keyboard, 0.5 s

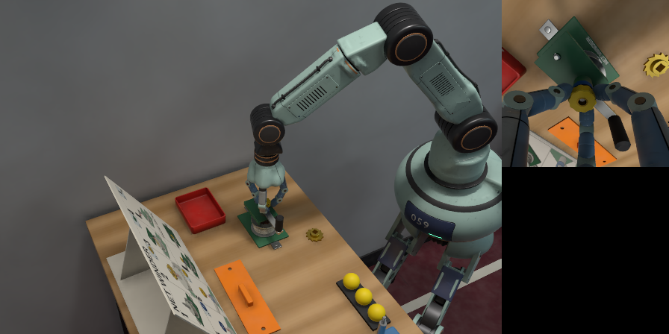R 35 1018 1043, 0 100 -1, 73 0 -68, 22, tips 0 -24 146, 17 8 147, -12 9 145. Base. Camera 1118, 0 65 76, 100 0 0

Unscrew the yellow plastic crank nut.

> d1 w2 q32 x15 index -1 -1 -1
